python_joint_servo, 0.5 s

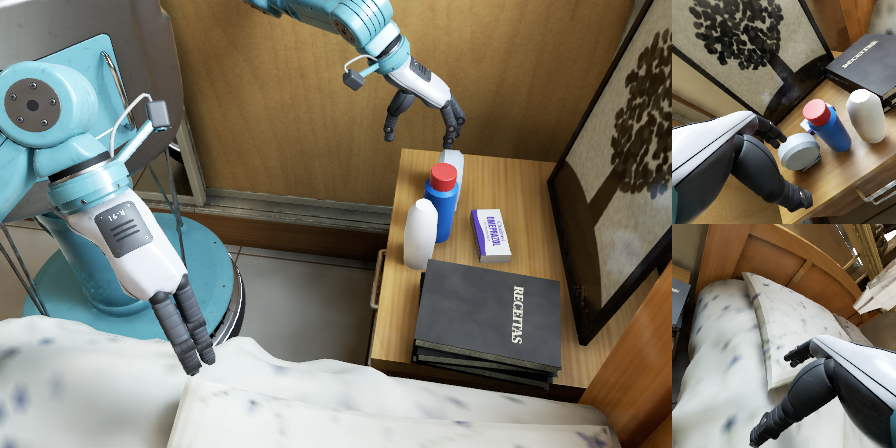R joints 77 8 -62 114 25 -115 71, 524 2 493, 0 0 -100, 100 0 0, 96, tips 15 -12 123, 21 106 124, 4 106 125. L joints -21 33 35 137 21 -84 50, 350 479 362, -2 -3 -100, -67 -74 4, 78, tips 15 0 124, 21 -93 126, 4 -94 125. Torso joints 118. Camera 878 -39 971, -56 37 -75, 58 82 -2
right.servo_j([1.340, 0.140, -1.079, 1.991, 0.431, -2.009, 1.236])
right.gripper.move(0.096)
right.move_thumb(0.015, -0.012, 0.123)
right.move_index(0.021, 0.106, 0.124)
right.move_middle(0.004, 0.106, 0.125)
left.servo_j([-0.362, 0.581, 0.609, 2.396, 0.366, -1.461, 0.875])
left.gripper.move(0.078)
left.move_thumb(0.015, 0.000, 0.124)
left.move_index(0.021, -0.093, 0.126)
left.move_middle(0.004, -0.094, 0.125)
torso.move(0.118)

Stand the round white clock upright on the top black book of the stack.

left.servo_j([-0.270, 0.672, 0.596, 2.188, 0.413, -1.338, 0.791])
left.gripper.move(0.079)
left.move_middle(0.005, -0.094, 0.125)
